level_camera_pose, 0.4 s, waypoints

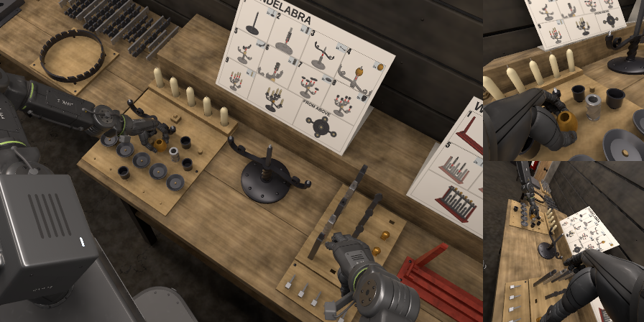R 189 866 220, 0 100 0, -18 0 98, 81, tips 13 -10 103, 18 89 104, 3 89 105, -11 90 102, -24 88 86. L -232 1165 659, 36 88 -30, -64 0 -76, 29, tips 14 -20 104, 20 -61 105, 5 -61 104, -8 -34 51, -18 -34 46. Base. Camera 1190, 1 89 46, 100 -1 0
R547716305500600500482500598081t500500500i500500500m500500500r500500500l500500500 L442791415536588470436500424029t500500500i500500500m500500500r500500500l500500500 B500500500

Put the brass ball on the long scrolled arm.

L443782415536589471436501424014t501474491i498515496m500514496r500500498l500500498
